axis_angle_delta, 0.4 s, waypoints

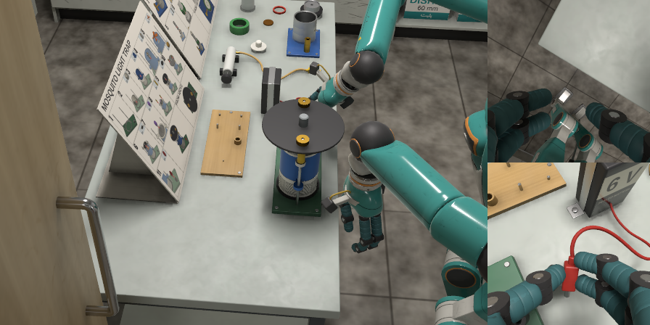R 548 -52 85, 55 -18 -81, -22 -97 7, 7, tips 0 -11 145, 12 13 146, -12 12 147. L 352 349 150, 0 0 -100, 68 -74 0, 30, tips 0 24 145, 12 -23 146, -12 -23 146. Base. Camera 292 1208 1140, 23 -68 -69, -95 -32 1

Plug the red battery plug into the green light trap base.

right position: -1.1 1.7 0.8; rotation: -0.06 -0.57 0.82 31.1; gripper: 0.0; thumb: 0.0 1.0 -0.4; index: 0.0 -0.8 -0.3; middle: 0.0 -0.9 -0.3
left position: 0.0 0.0 0.0; gripper: 3.0; thumb: 0.0 0.0 0.0; index: 0.0 0.0 0.0; middle: 0.0 0.0 0.0
